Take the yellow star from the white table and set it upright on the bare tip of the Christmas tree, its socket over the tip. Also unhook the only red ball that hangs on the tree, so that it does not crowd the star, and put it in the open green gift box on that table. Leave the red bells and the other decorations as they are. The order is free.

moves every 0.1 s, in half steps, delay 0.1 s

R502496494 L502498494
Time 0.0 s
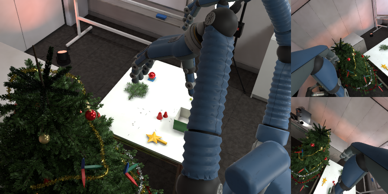C544 R570688542500600500414500551154t526483696i537667699m507668700r478668694e662705532 L525683458501600500586499450154t526517696i537333699m507332700r478331694e541683356

Ri499500500m500497500
Ri496500500m500469498r500484502
Ri493500499m501431477r500434490
Ri492500499m503416440r502407454
Ri494501499m503441434r504423417
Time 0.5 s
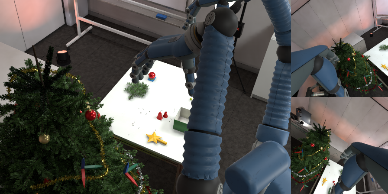C544 R570688542500600500414500551140t526483696i533666698m507629694r478640695e662705532 L525683458501600500586499450154t526517696i537333698m507332700r478331694e541683356

Rm503476454r504466428
Ri499500500m501494483
Rm500498490
Ri500499500m500500493r500500498
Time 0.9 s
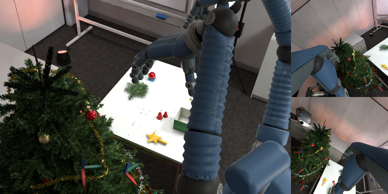C544 R570688542500600500414500551111t527482696i527668697m511570627r482564609e662705532 L525683458501600500586499450154t526517696i537333698m507332700r478331694e541683356

R495502494499502502500m500500495
R487510490499504504500t500503501i500497501
R472526487496510509500t500502501i500499501
R457546481492514514500t500503501i500497501
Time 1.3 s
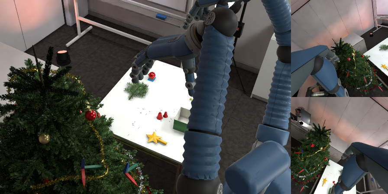C544 R569689541499600499414499552109t527483696i527666698m511570620r482564607e662705533 L525683458501600500586499450154t526517696i537333698m507332700r478331694e541683356

R436566475489520522500i500498500e511552553
R419580472485526526500t499500500i499499500e493570572
R408586469483528530500t500501500i499501499r500500499e484574575
R404588465483530530500e479572569
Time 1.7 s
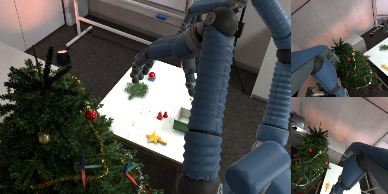C544 R559699538488599495421493561103t526486697i527658700m511570620r482564607e664712539 L525683458501600500586499450154t526517696i537333698m507332700r478331694e541683357

R405590464483528530500t500503501i500501500e481566558
R408592463482528531500t500503500i500506498e487560550
R408594463480528530500t500505501i500505499e481558548
R407594461480528530500t500511503i500497501m500500497r500501497e473552542
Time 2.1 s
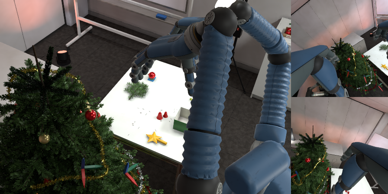C544 R541714534469595491435486575100t526487698i527655701m511570620r482564606e662722549 L525683458501600499586499450154t526517696i537333698m507332700r478331694e541683357

R403594463481528528500t500502500i500501499m501500500r500500501e465540534
R401592466483528530500m500500501r500500501e462528524
R398590469483528530500i500501499
R399590465483528530500t500499499i500499499
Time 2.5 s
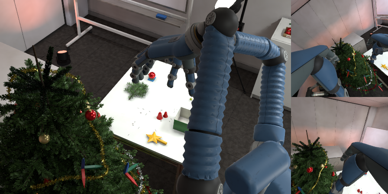C544 R523730528451586489452485587094t527493699i527655700m511570619r482564606e657728554 L525683458501600500586499450154t526517696i537333698m507332700r478331694e541683356

R400588460483528530500t500502499i500497499
R401588459483528530500t500504500i500498500e423492500
R403590460483530530500t500505500i500498500e407492498
R404594461484530528500t500502500i500496500e392494494
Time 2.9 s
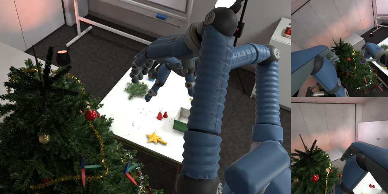C544 R504745524435575491471487595091t527494698i527653700m511570620r482564606e648727555 L525683458501600499586499450154t526517696i537333698m507332700r478331694e541682356

R401598461484530528500t500507501i500490501m500500497r500500497
R401598459484528528500t500503500i500498500m500500499r499500500
R405592459484528528500t500509501i500493501m500500497r500500498
R414578461486524525500t500501499i500502499m500500502r500500502
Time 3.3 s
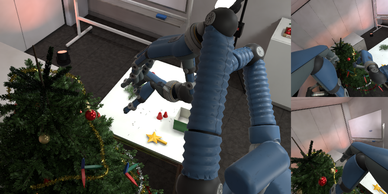C544 R487761518422562497491493599082t527500699i527646700m511570618r482564605e628725552 L525683458501600500586499450154t526517696i537333698m507332700r478331694e542683357

R433560470490520520500t500501500i500498500m500500501r500500501e381522479
R452540477492514514500t500505500i500495500m500500497r500501497e406540495
R474522488t500499500i500502500m500500501r500500501e438544506
R490508493498504503500e468532509
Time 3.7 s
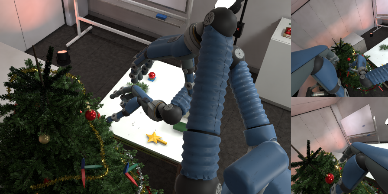C544 R473772514414551504504499600077t527504699i527643700m511570618r481565605e607727548 L524683458501600500586499450154t526517696i537333698m507332700r478331694e542682357

R500500497m500500503e486516505
hold
hold
hold
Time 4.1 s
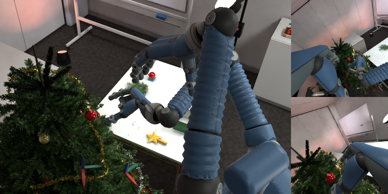C544 R472774514414550505506501600081t527502698i527647700m511570620r482564607e603730549 L525683458501600500586499450154t526517696i537333699m507332700r478331694e542683357

hold
hold
R500496493
R502494491
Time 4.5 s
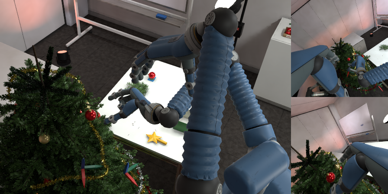C544 R471774513414550505506500600081t527502698i527647700m511570620r482564607e603730549 L525683458501600500586499450154t526517696i537333698m507332700r478331694e542683357

hold
R502494491
hold
hold
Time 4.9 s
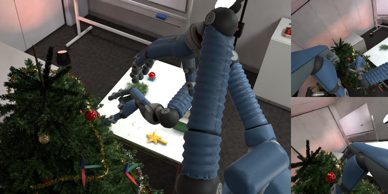C544 R471773513414550505506500600081t527502698i527647700m511570620r482564607e603730548 L525683458501600500586499450154t526517696i537333698m507332700r478331694e542683357

hold
R494500495
R484506495t500503500i500497500m500500498r500500498
R466516495t500502500m500501500r500500499e466522499
